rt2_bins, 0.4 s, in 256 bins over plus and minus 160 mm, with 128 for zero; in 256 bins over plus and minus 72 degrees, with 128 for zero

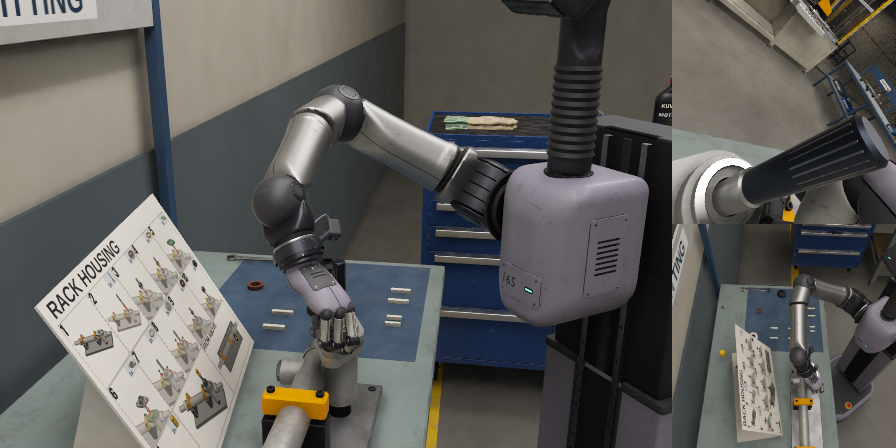R 443 28 136, 0 0 -100, -18 98 0, 8, tips 14 25 90, 15 54 91, 5 37 59, -8 34 53. Base. Camera 782 759 572, -41 -86 -31, -90 43 -1

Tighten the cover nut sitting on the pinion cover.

0 127 129 128 128 128 161 224 128 127 128 128 129 128 128 128 130 128 128 129 128 128 128
